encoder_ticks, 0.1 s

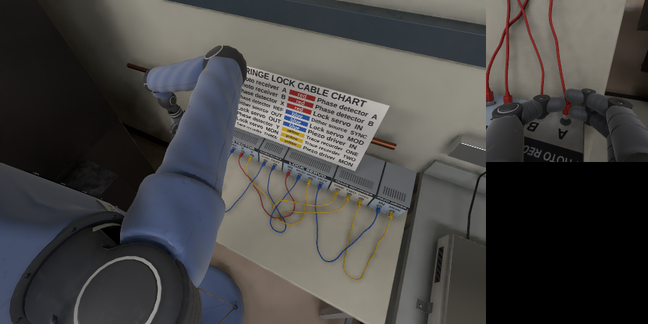R joints 84 -18 -119 70 -74 0 88, 666 271 35, 6 -20 -98, -3 98 -20, 1, tips 0 -14 158, 15 5 161, -15 14 160. Torso joints 936. Base. Camera 135 -369 1001, 45 31 -84, 47 -88 -7
2999,1849,691,2844,1209,2043,3046,1,0,-14,158,15,5,161,-15,14,160,936,0,0,2048

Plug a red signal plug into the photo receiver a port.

2998,1847,689,2828,1211,2050,3031,0,0,-2,151,15,-6,154,-15,4,155,936,0,0,2048
